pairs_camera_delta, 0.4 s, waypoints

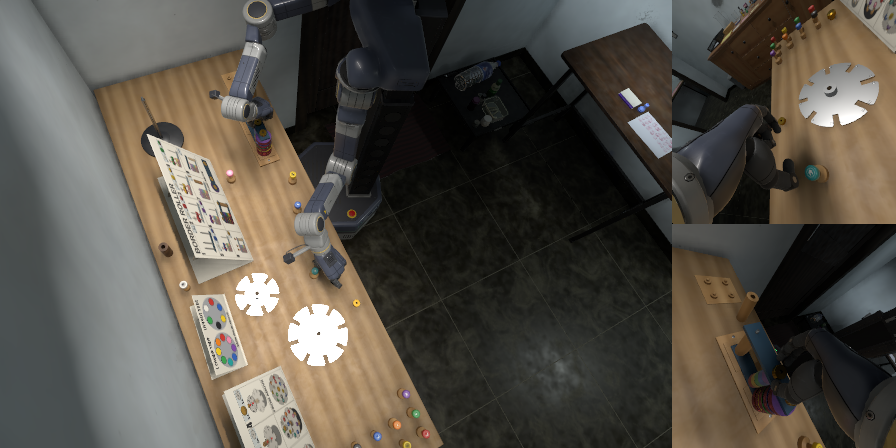R -276 -362 1442, -12 35 93, 48 -80 36, 31, tips 15 24 124, 24 70 126, 6 70 126, -10 41 63, -21 39 59. L -32 163 1315, -13 35 93, -68 -71 17, 28, tips 16 -17 107, 16 -77 108, 6 -43 74, -10 -40 66, -21 -39 59. Base. Camera 1393, 13 -35 -93

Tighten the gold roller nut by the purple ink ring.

R: position x=-1 y=+2 z=+5 rotation rx=+1.0 ry=-2.5 rz=-7.0 grip=+1 thumb thumb_x=+0 thumb_y=+0 thumb_z=+0 index index_x=+0 index_y=+0 index_z=+0 middle middle_x=+0 middle_y=+0 middle_z=+0 ring ring_x=+0 ring_y=+0 ring_z=+3 little little_x=+0 little_y=+0 little_z=+0 | L: position x=+0 y=+0 z=+0 grip=-1 thumb thumb_x=+0 thumb_y=+0 thumb_z=+0 index index_x=+0 index_y=+0 index_z=-1 middle middle_x=+0 middle_y=+0 middle_z=+0 ring ring_x=+0 ring_y=+0 ring_z=+0 little little_x=+0 little_y=+1 little_z=+0 | base forward=+0 left=+0 turn_left=+0.0
